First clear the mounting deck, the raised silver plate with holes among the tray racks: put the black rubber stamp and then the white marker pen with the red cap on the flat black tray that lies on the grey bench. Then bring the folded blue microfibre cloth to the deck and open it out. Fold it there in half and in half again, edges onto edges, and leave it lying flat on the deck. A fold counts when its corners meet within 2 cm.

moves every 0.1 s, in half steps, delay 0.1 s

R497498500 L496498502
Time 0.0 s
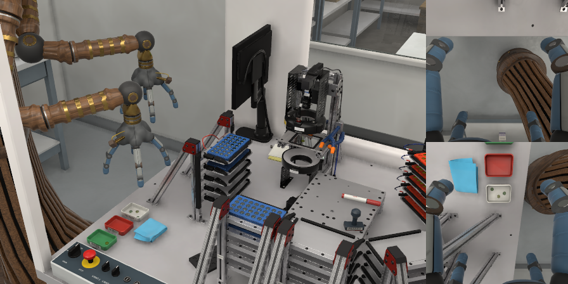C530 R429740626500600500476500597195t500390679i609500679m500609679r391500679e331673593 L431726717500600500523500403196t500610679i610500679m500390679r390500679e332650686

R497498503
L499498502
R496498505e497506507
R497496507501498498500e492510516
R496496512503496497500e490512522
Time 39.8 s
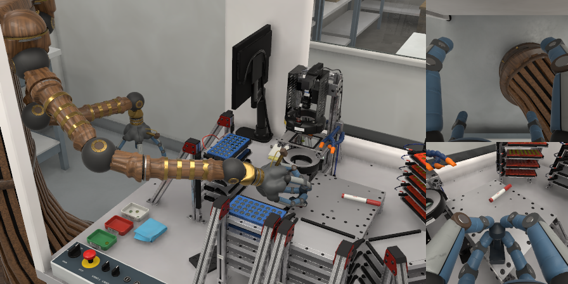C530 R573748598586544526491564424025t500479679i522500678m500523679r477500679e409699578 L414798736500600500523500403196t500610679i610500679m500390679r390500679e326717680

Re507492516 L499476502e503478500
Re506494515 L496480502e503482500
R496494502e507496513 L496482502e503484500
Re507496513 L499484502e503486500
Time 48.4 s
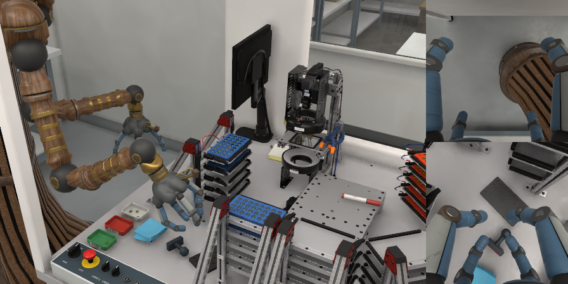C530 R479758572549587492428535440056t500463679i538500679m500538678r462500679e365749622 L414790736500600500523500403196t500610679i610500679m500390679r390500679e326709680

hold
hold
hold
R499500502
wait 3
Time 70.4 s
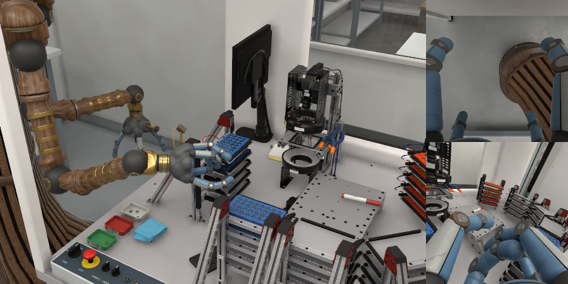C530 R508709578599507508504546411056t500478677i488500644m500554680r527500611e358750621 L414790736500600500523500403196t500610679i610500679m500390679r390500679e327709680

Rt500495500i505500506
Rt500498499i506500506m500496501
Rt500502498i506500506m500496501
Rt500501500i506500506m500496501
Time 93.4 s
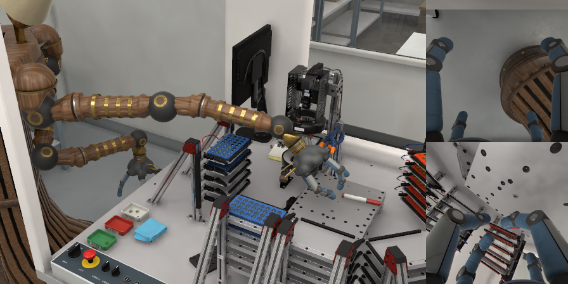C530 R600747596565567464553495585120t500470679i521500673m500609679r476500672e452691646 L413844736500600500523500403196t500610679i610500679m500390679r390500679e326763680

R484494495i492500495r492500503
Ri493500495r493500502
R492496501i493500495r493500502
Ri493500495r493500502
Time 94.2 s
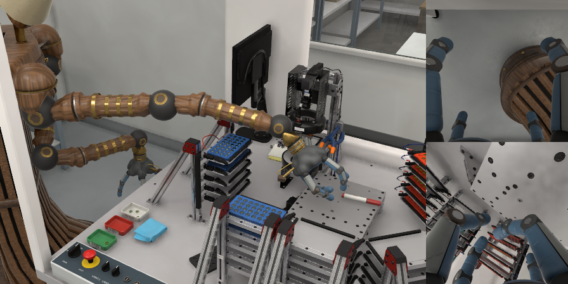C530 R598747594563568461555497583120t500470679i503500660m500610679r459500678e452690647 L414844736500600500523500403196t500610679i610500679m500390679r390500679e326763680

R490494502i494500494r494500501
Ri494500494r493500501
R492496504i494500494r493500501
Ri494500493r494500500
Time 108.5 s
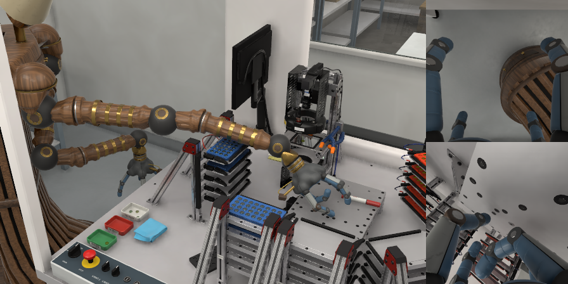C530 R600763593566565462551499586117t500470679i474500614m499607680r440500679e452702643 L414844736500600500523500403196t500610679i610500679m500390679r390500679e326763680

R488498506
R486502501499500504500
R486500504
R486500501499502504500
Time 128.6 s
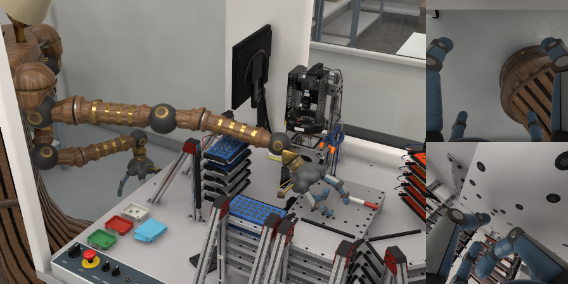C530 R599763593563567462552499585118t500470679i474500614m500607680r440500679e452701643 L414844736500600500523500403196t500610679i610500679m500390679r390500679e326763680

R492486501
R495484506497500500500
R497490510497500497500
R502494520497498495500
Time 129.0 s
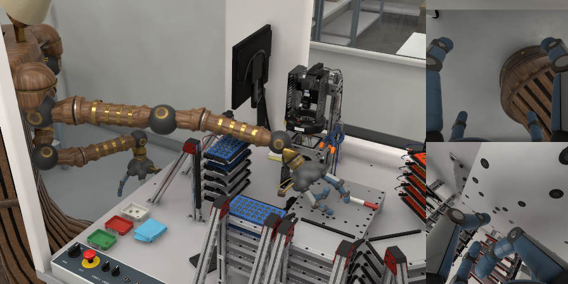C530 R599761593563567461552500585117t500470679i474500614m503606680r440500679e452702642 L414844736500600500523500403196t500610679i610500679m500390679r390500679e326763680

R504500521495498493500
R500506516
R495512506497500497500
R488514496
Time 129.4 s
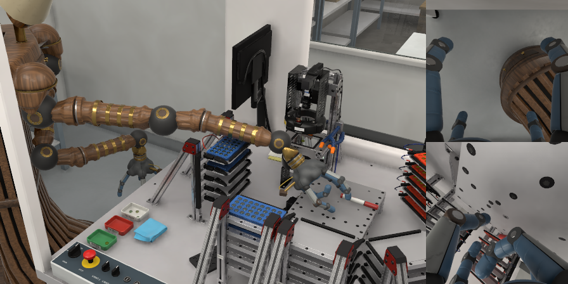C530 R601762597566564461551500586116t500470679i474500614m504606680r440500679e452704643 L414844736500600500523500403196t500610679i610500679m500390679r390500679e326763680

R485510496
R484510495
R481506492
R478500492
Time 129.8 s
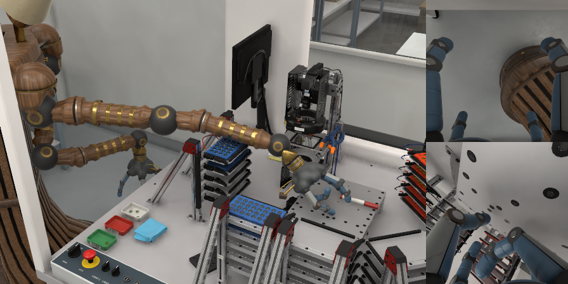C530 R601763595566563460551500586116t500470679i474500614m504606680r440500679e453703646 L414844736500600500523500403196t500610679i610500679m500390679r390500679e326763680

R479494494
R482488490
R482490488
R483490489
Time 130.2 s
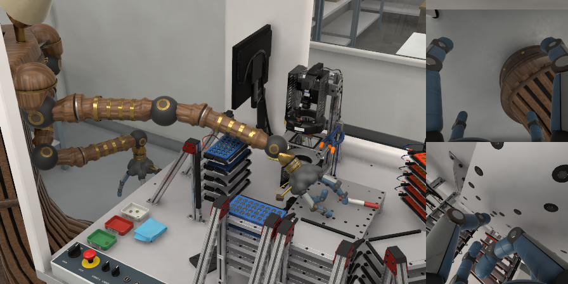C530 R598763593566563460551501586116t500470679i474500614m504606680r440500679e453697652 L413844736500600500523500403196t500610679i610500679m500390679r390500679e326763680

R488488493
R493482497
R494480501
R496484502
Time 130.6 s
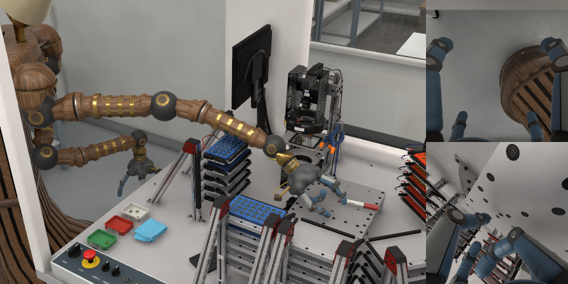C530 R596762591566563460551501586116t500470679i474500614m504606680r440500679e453693653 L414844736500600500523500403196t500610679i610500679m500390679r390500679e326763680

hold
hold
hold
hold
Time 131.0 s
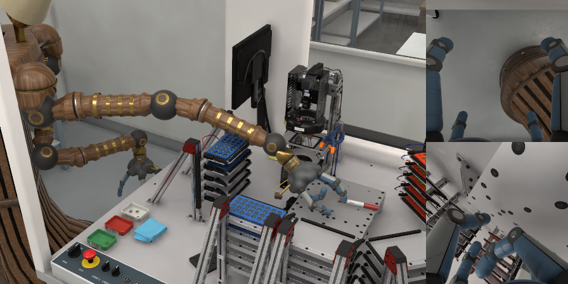C530 R596760591566564460551501586116t500470679i474500614m504606680r440500679e453692653 L414844736500600500523500403196t500610679i610500679m500390679r390500679e326763680

hold
R507496501
R517500501502498501500
R513512500
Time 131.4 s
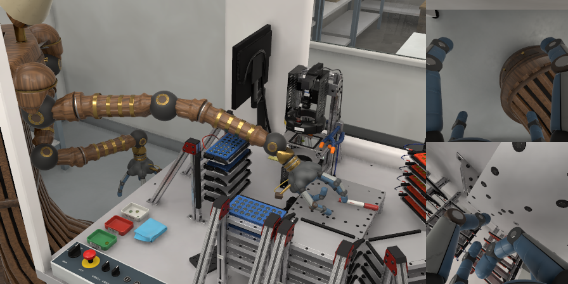C530 R598760591566563460552501586116t500470679i474500614m504606680r440500679e453694651 L414844736500600500523500403196t500610679i610500679m500390679r390500679e326763680

R503516500
R494510501
R490500497
R487494494
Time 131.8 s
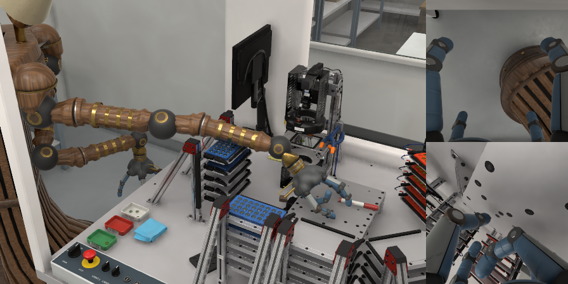C530 R600764590565565461551501586116t500470679i474500614m504606680r440500679e452705640 L414844736500600500523500403196t500610679i610500679m500390679r390500679e326763680

R484494492
R481494492
R482492493
R485492493
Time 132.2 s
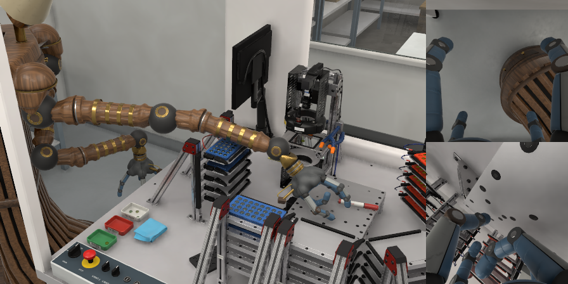C530 R599763588566564461551500586116t500470679i474500614m504606680r440500679e453700645 L414844736500600500523500403196t500610679i610500679m500390679r390500679e326763680

R486494491
R488496490
R489494491
R491494495
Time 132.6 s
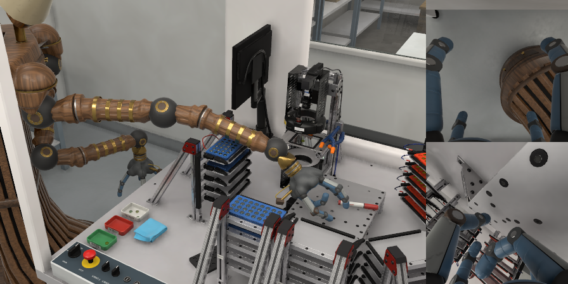C530 R597763586566564461551500586116t500470679i474500614m504606680r440500679e453697646 L414844736500600500523500403196t500610679i610500679m500390679r390500679e326763680

hold
hold
hold
hold
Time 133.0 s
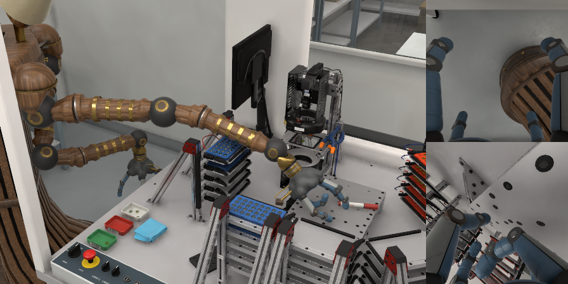C530 R597763585566564461551500586116t500470679i474500614m504606680r440500679e453696646 L414844736500600500523500403196t500610679i610500679m500390679r390500679e326763680

R497486500
R498478499
R498480493500504497500
R496490489498508496500
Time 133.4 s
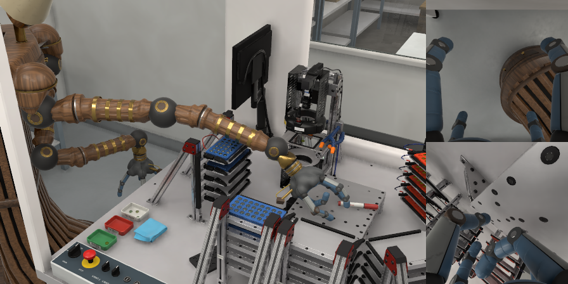C530 R597761585566564461551500586116t500470679i474500614m504606680r440500679e453696645 L414844736500600500523500403196t500610679i610500679m500390679r390500679e326763680

R496500492498508499500
R495506496
R494508498
R494508501
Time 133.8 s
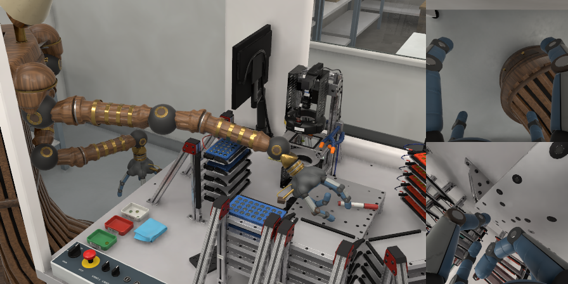C530 R598761583564564457555501584116t500470679i474500614m504606680r440500679e452701641 L414844736500600500523500403196t500610679i610500679m500390679r390500679e326763680

hold
hold
hold
R486498501
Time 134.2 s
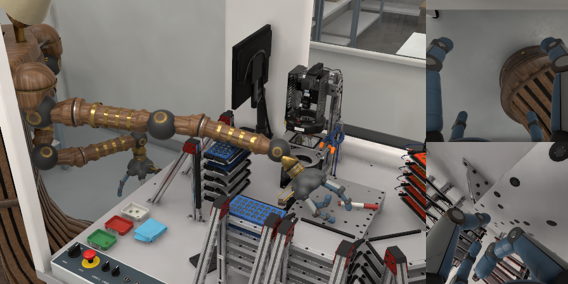C530 R599762583565563458555500584117t500470679i474500614m502606680r440500679e452704637 L414844736500600500523500403196t500610679i610500679m500390679r390500679e326763680

R482498503
R479498506
R481496505
R482496503
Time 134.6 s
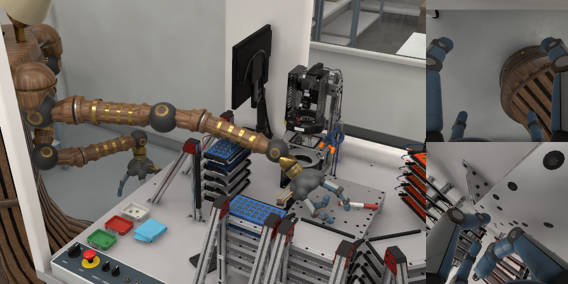C530 R597762583565563458555499584117t500470679i474500614m501607680r440500679e453699645 L414844736500600500523500403196t500610679i610500679m500390679r390500679e326763680

R483496502
hold
hold
hold
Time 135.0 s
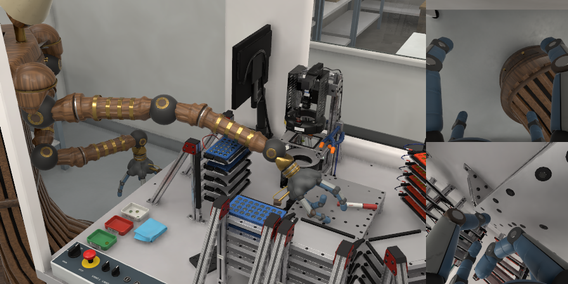C530 R595762583565563458555500584118t500470679i474500614m502607680r440500679e453695649 L414844736500600500523500403196t500610679i610500679m500390679r390500679e326763680

hold
R496488502
R497482500
R503482493
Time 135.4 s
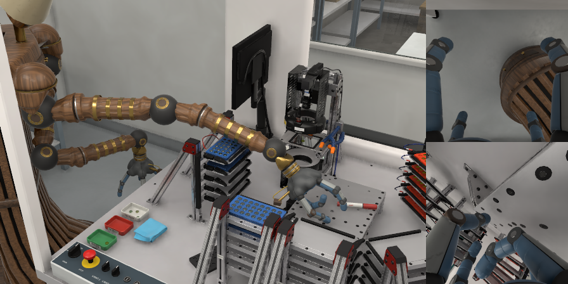C530 R595762583565563458555500584118t500470679i474500614m502607680r440500679e453695649 L414844736500600500523500403196t500610679i610500679m500390679r390500679e326763680

R506490489
R503502493
R500508500
R496506502
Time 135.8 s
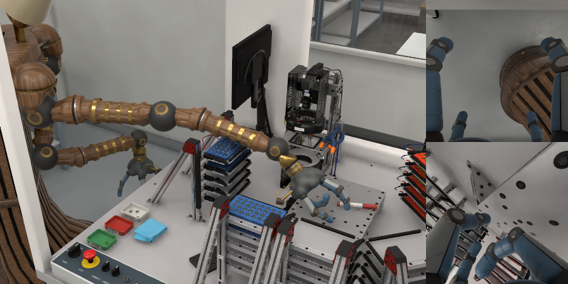C530 R597761581564564457555501584116t500470679i474500614m504606680r440500679e452700642 L414844736500600500523500403196t500610679i610500679m500390679r390500679e326763680

R495506503
R493504502500500500500
hold
hold
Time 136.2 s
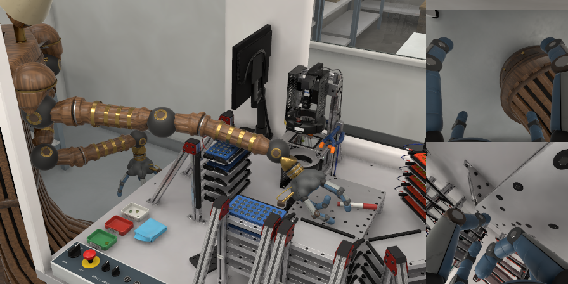C530 R598762582565563458555500584116t500470679i474500614m502606680r440500679e452703639 L414844736500600500523500403196t500610679i610500679m500390679r390500679e326763680

hold
R489498501
R486498501
R485498503
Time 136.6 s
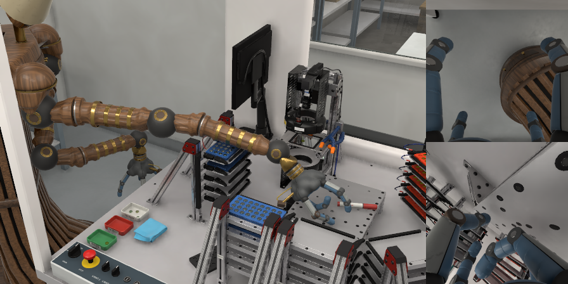C530 R598762581565563458555499584117t500470679i474500614m501606680r440500679e452702639 L414844736500600500523500403196t500610679i610500679m500390679r390500679e326763680

R485498503
R485498503
R485496503
R485496503
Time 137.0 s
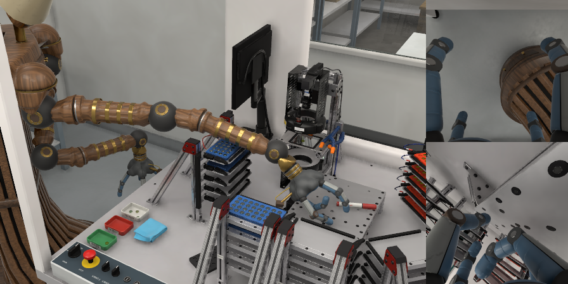C530 R597763582565563458555499584117t500470679i474500614m500607680r440500679e453699644 L414844736500600500523500403196t500610679i610500679m500390679r390500679e326763680

R486498504
R487498503
R489498501
R489498501
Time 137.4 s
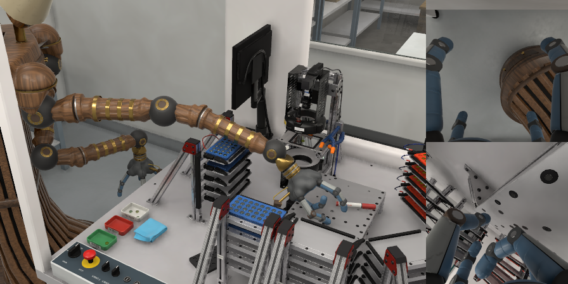C530 R595762582565563458555499584117t500470679i474500614m500607680r440500679e453696648 L414844736500600500523500403196t500610679i610500679m500390679r390500679e326763680

R487496503
R487498503
R490498502
R490498502
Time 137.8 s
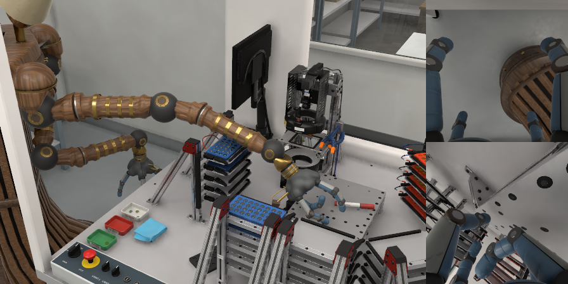C530 R593762582565563458555499584117t500470679i474500614m500607680r440500679e453693650 L414844736500600500523500403196t500610679i610500679m500390679r390500679e326763680

R489498501
hold
hold
hold
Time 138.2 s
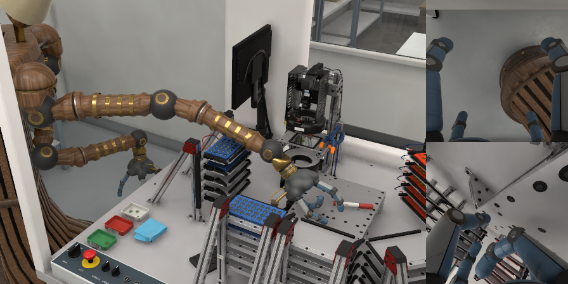C530 R592763582565563458555499584117t500470679i474500614m500607680r440500679e453692652 L414844736500600500523500403196t500610679i610500679m500390679r390500679e326763680

hold
R492496501
hold
R490498502
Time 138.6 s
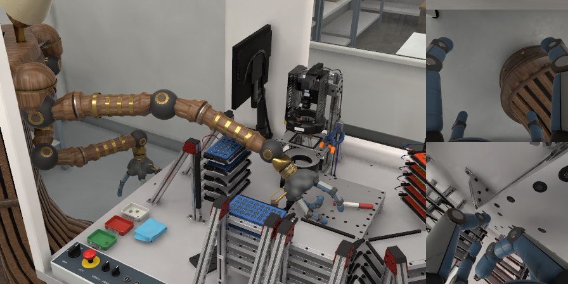C530 R592763582565563458555499583118t500470679i474500614m500607680r440500679e453691652 L414844736500600500523500403196t500610679i610500679m500390679r390500679e326763680

R489498501
R489498501
R490498502
R490498502
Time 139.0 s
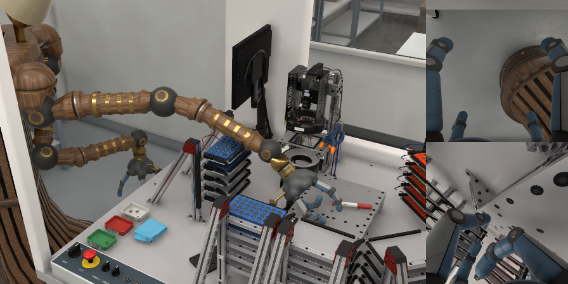C530 R591762583565563458555499584118t500470679i474500614m500607680r440500679e453689653 L414844736500600500523500403196t500610679i610500679m500390679r390500679e326763680

R490498502
R490498502
R489498501
R490498500
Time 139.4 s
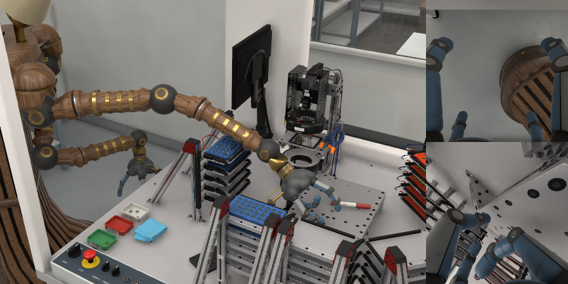C530 R590763583565563458555499584118t500470679i474500614m500607680r440500679e452687655 L414844736500600500523500403196t500610679i610500679m500390679r390500679e326763680

R490498500
R492498501
R490498502
R489498501
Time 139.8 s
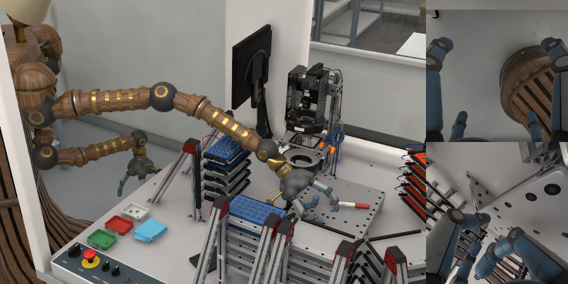C530 R589763583565563458555499583118t500470679i474500614m500607680r440500679e452686656 L414844736500600500523500403196t500610679i610500679m500390679r390500679e326763680

R489498501
hold
hold
hold
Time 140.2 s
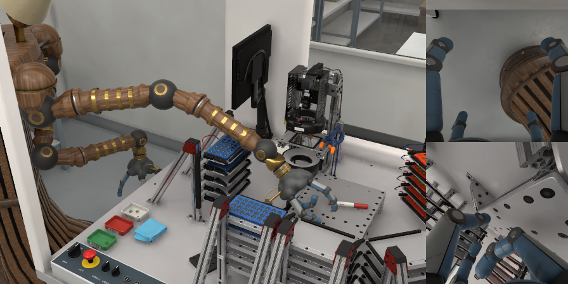C530 R587763583565563458555499584118t500470679i474500614m500607680r440500679e452684656 L414844736500600500523500403196t500610679i610500679m500390679r390500679e326763680

hold
R494498501
R492498501
R489498501
R489498501
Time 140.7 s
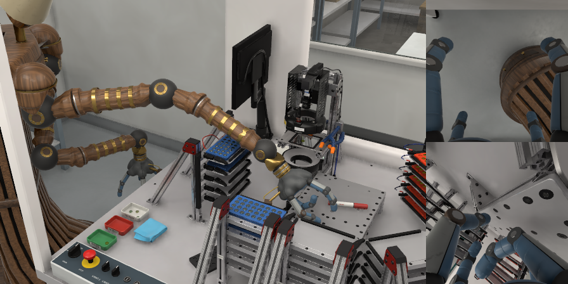C530 R587763583565563458555499584118t500470679i474500614m500607680r440500679e452683657 L414844736500600500523500403196t500610679i610500679m500390679r390500679e326763680

R490498502
R490498502
R490498502
R490498502
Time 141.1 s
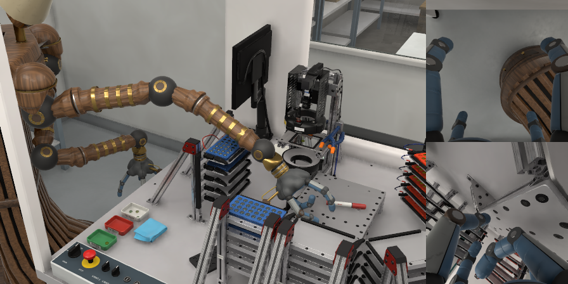C530 R585763583565563458555499583118t500470679i474500614m500607680r440500679e452681658 L414844736500600500523500403196t500610679i610500679m500390679r390500679e326763680

R490498502
R489498501
R489498501e502512507
R490498502e502516510
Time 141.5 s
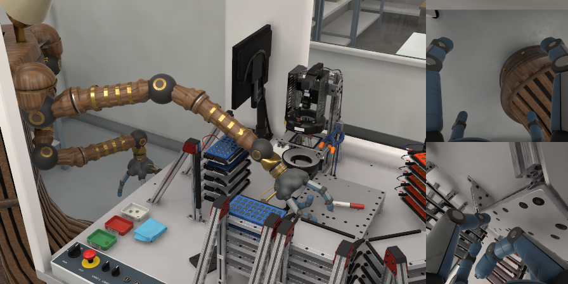C530 R584763584565563458555499583118t500470679i474500614m500607680r440500679e451679658 L414844736500600500523500403196t500610679i610500679m500390679r390500679e326763680

R490500502
R489498501
R492494501499500504500
R496488499501500506500
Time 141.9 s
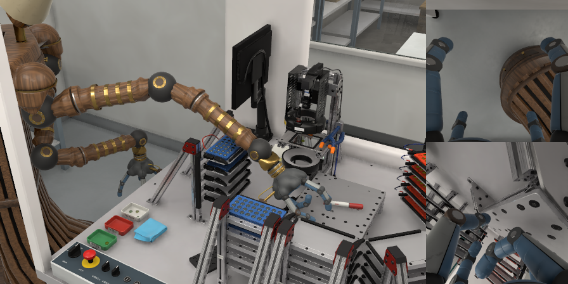C530 R583763584565563458555499583118t500470679i474500614m500607680r440500679e451678660 L414844736500600500523500403196t500610679i610500679m500390679r390500679e326763680

R498486499501500506500
R498482499501500506500
R502476501502498504500e504518495
R507470503e505520494
